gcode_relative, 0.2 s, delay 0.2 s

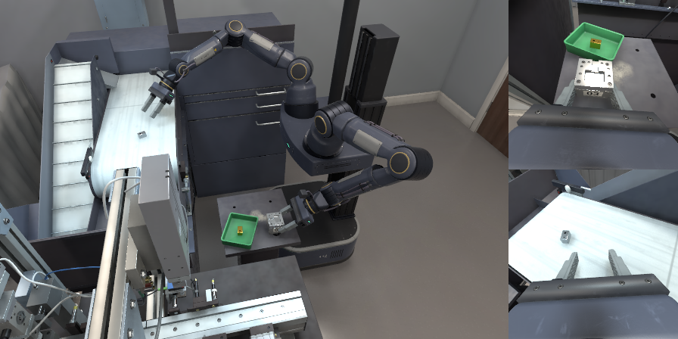R 738 -124 924, 67 43 -60, 55 -84 0, 58. L 291 373 687, 83 -3 -56, -4 -100 0, 60. Camera 527 1110 1660, -14 -73 -67, -98 20 -1

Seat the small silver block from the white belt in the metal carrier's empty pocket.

T1 G91 G1 X8.4 Y27.5 Z-0.6 A-0.1 B0.1 C-2.1 S94.8
T2 G91 G1 X0.0 Y0.0 Z0.0 A0.0 B0.0 C0.0 S49.8
